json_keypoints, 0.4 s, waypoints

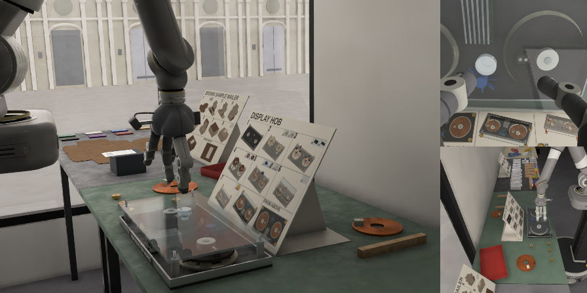R 422 110 1001, 0 5 -100, -7 100 5, 68, tips 0 -54 176, 30 125 157, 0 37 178, -30 124 157. Base. Camera 143 -1006 1292, 33 93 -19, 94 -34 -4
{"arm": {"points": [422.3, 103.9, 1121.2, 424.9, 66.3, 999.1, 418.6, 154.2, 1003.7], "thumb": [0.0, -54.3, 176.3], "index": [30.3, 124.7, 157.0], "middle": [0.0, 37.3, 178.3], "ring": [-30.3, 124.5, 157.2]}, "base": [0.0, 0.0, 0.000]}

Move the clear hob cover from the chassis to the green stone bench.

{"arm": {"points": [430.7, 67.0, 1098.1, 432.6, 39.5, 976.5, 427.7, 107.1, 980.0], "thumb": [0.0, -36.9, 176.3], "index": [30.3, 124.9, 157.1], "middle": [0.0, 33.3, 178.3]}}
